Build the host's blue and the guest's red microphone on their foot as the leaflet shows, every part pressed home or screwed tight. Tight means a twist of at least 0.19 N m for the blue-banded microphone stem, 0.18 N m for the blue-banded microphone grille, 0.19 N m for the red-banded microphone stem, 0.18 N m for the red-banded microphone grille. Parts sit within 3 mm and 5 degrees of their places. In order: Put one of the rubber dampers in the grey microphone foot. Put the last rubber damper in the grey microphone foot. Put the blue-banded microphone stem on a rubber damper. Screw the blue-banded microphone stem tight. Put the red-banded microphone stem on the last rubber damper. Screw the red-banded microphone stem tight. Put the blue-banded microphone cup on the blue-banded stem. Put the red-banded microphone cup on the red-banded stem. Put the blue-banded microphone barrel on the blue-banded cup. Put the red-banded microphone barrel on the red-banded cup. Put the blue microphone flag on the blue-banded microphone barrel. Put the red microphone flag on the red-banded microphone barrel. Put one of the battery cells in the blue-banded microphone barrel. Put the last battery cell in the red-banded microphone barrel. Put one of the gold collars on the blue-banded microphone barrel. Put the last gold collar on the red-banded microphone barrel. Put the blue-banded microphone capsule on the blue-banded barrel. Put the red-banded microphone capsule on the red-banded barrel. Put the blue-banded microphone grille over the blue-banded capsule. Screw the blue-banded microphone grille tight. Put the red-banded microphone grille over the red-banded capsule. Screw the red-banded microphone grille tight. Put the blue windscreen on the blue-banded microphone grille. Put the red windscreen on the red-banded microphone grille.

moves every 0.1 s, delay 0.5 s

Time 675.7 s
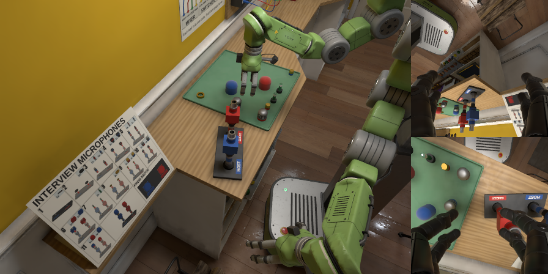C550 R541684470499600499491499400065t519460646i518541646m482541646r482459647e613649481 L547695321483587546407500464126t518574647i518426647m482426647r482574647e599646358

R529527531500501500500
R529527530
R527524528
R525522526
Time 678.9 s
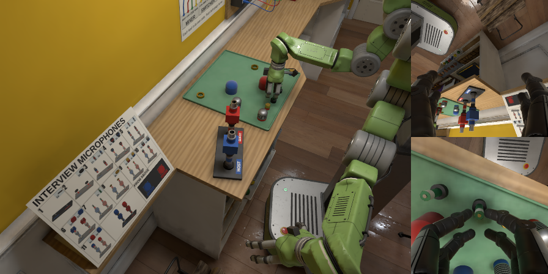C550 R573726506500600500490500400022t519480646i518518646m482518646r482482646e645662479 L547696321483587546407500464126t518574647i518426647m482426647r482574647e599647358

Rt500505500i500496500m500496500r500505500
Rt500499500i500501500m500496500r500505500
Rt500499500m500496500r500505500
Rm500495500r500505500
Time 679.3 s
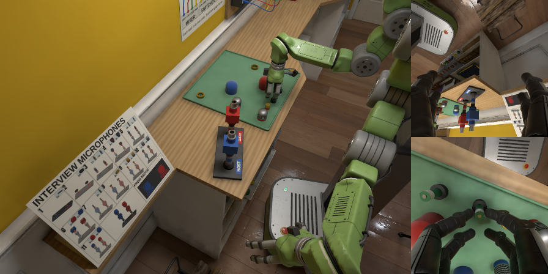C550 R573726506500600500490500400014t519485646i518515646m482514646r482486646e645662479 L547696321483587546407500464126t518574647i518426647m482426647r482574647e599647358

Rm500495500r500505500
Rt500501500m500498500r500501500
Rt500507497i500491497m500492496r500508496
Rt500502499i500499500m500497499r500503499
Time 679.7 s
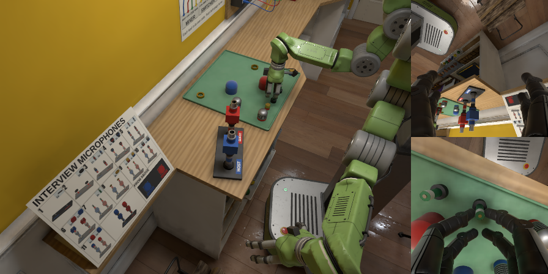C550 R573726506500600500490500400013t519486647i518516647m482510646r482491647e645662479 L547696321483587546407500464126t518574647i518426647m482426647r482574647e599647358

Rt500502500i500498500m500497499r500503499
Rt500507497i500490496m500489495r500511495
Rt500513494i500481491m500480489r500520489
Rt500516492i500478489m500477487r500523487
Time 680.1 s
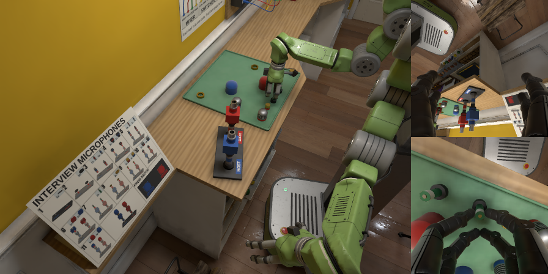C550 R573726506500600500490500400012t519487647i518515646m482507647r482494647e645662479 L547696321483587546407500464126t518574647i518426647m482426647r482574647e599647358

Rt500515493
hold
Ri500479491
hold
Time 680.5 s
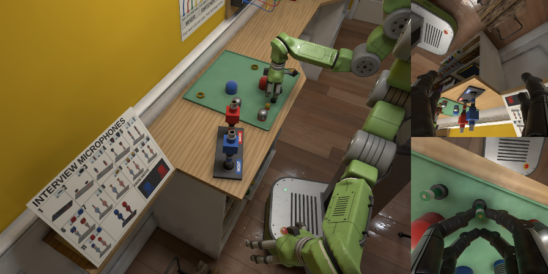C550 R573726506500600500490500400009t519489646i518514646m482506646r482495646e645662479 L547696321483587546407500464126t518574647i518426647m482426647r482574647e599647358

hold
R500498500
R500495501
R501492501
R501488501
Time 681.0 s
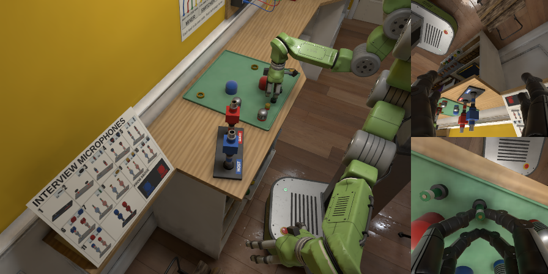C550 R573727506500600500490500400008t519489646i518514646m482505646r482495646e645662479 L547696321483587546407500464126t518574647i518426647m482426647r482574647e599647358

R500484500
R499481498
R495480493
R490480489
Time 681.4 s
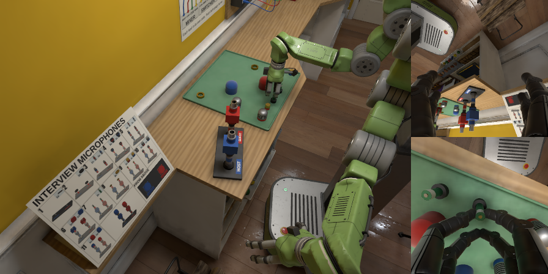C550 R573725506500600500490500400008t519489646i518514646m482505646r482495646e645662479 L547696321483587546407500464126t518574647i518426647m482426647r482574647e599647358

R484481484
R480482479
R478482475
R475480473
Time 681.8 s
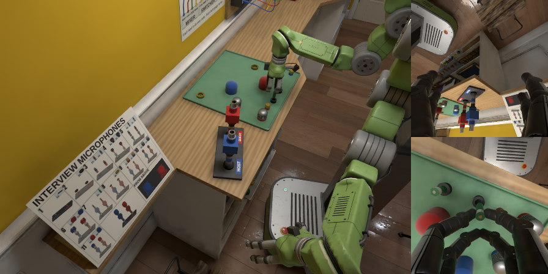C550 R572717504500600500490500400008t519489646i518514646m482505646r482495646e645661480 L547696321483587546407500464126t518574647i518426647m482426647r482574647e599647358

R474477471
R474476470
R476475468
R478474467
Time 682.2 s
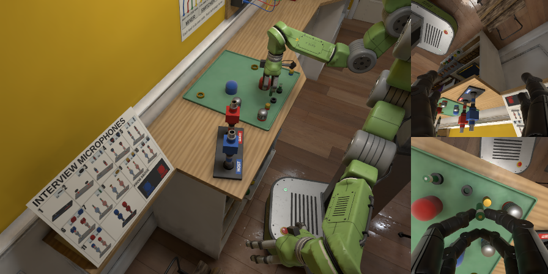C550 R564709495500600500490500400008t519489646i518514646m482505646r482495646e639660483 L547696321483587546407500464126t518574647i518426647m482426647r482574647e599647358

R481474465
R483474465
R483473464
R484472464
